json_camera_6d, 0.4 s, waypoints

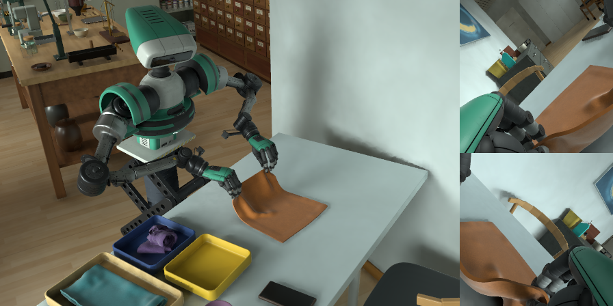R 16 144 1794, 44 85 29, 86 -30 -42, 0, tips 15 45 122, 19 57 126, 4 56 125, -12 51 121, -28 52 110. L 143 60 1935, 30 95 13, -44 2 90, 0, tips 17 -44 123, 23 -56 126, 3 -53 125, -12 -48 122, -28 -50 109. Base. Camera 1075, -6 -88 -47
{"right": {"position": [0.016, 0.144, 1.794], "rotation": [0.265, -0.433, 0.862, 0.857, -0.305, -0.416], "gripper": 0.000, "thumb": [0.015, 0.045, 0.122], "index": [0.019, 0.057, 0.126], "middle": [0.004, 0.056, 0.125], "ring": [-0.012, 0.051, 0.121], "little": [-0.028, 0.052, 0.110]}, "left": {"position": [0.143, 0.060, 1.935], "rotation": [-0.846, 0.326, -0.422, -0.440, 0.018, 0.898], "gripper": 0.000, "thumb": [0.017, -0.044, 0.123], "index": [0.023, -0.056, 0.126], "middle": [0.003, -0.053, 0.125], "ring": [-0.012, -0.048, 0.122], "little": [-0.028, -0.050, 0.109]}, "base": [0.000, 0.000, 0.000]}

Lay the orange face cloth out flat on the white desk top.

{"right": {"position": [0.005, 0.154, 1.817], "rotation": [0.279, -0.420, 0.864, 0.840, -0.328, -0.431], "gripper": 0.000, "thumb": [0.018, 0.065, 0.112], "index": [0.020, 0.041, 0.119], "middle": [0.005, 0.049, 0.121], "ring": [-0.012, 0.051, 0.121], "little": [-0.028, 0.052, 0.110]}, "left": {"position": [0.134, 0.071, 1.958], "rotation": [-0.837, 0.338, -0.430, -0.438, 0.055, 0.897], "gripper": 0.000, "thumb": [0.018, -0.066, 0.112], "index": [0.020, -0.039, 0.119], "middle": [0.004, -0.047, 0.122], "ring": [-0.012, -0.048, 0.122], "little": [-0.028, -0.051, 0.109]}, "base": [0.000, 0.000, 0.000]}
